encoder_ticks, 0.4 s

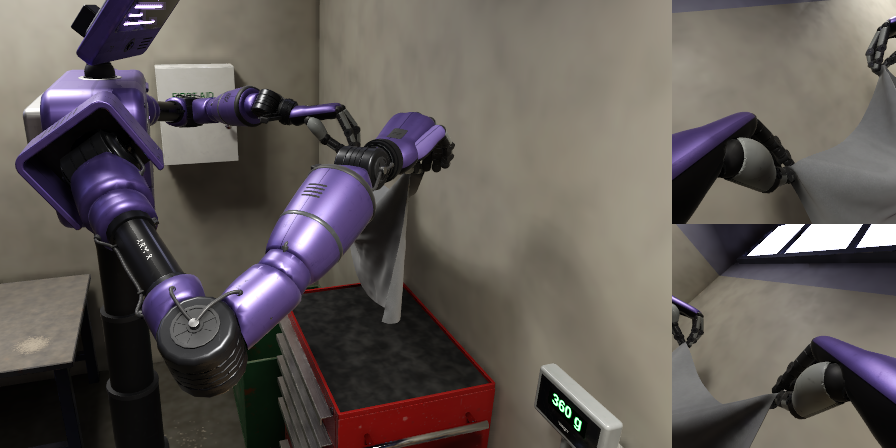R joints 34 65 -20 123 76 -27 5, 763 -314 677, 58 51 -63, 49 40 77, 0, tips 25 77 216, 39 93 221, 7 88 218, -22 88 213, -48 92 191. L joints 64 64 -61 128 33 -40 60, 770 225 579, 49 -38 -78, -73 30 -61, 0, tips 26 -74 218, 39 -96 221, 7 -87 219, -22 -88 213, -48 -92 191. Torso joints 792. Camera 160 -1558 1049, 28 89 -36, 95 -30 1
2440,2788,1824,3445,2914,1740,2104,0,25,77,216,39,93,221,7,88,218,-22,88,213,-48,92,191,2780,2772,1352,3509,2425,1592,2732,0,26,-74,218,39,-96,221,7,-87,219,-22,-88,213,-48,-92,191,792

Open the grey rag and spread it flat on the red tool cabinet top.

2362,2671,1895,3457,2580,1604,2290,0,30,105,205,35,70,212,8,81,215,-22,88,213,-48,93,191,2740,2689,1372,3511,2218,1435,2811,0,30,-109,204,35,-73,212,8,-79,215,-22,-89,213,-48,-92,191,794
